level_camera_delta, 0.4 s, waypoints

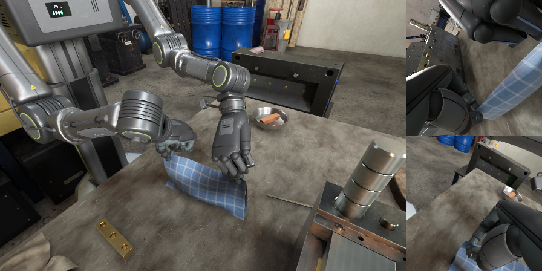R -106 400 440, -15 98 9, 51 0 86, 0, tips 19 49 146, 20 65 148, 8 53 75, -12 51 67, -26 50 61. L 79 399 353, 37 91 -17, 43 0 90, 0, tips 17 -47 147, 19 -64 149, 8 -54 74, -12 -52 66, -26 -50 60. Camera 515, -1 60 80, 100 2 0

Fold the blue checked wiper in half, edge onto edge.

R523517547503500505500t505535481i507465480m500500500r500500500l500500500 L522518547500500500500t503482493i503517492m500500500r500500500l501500500
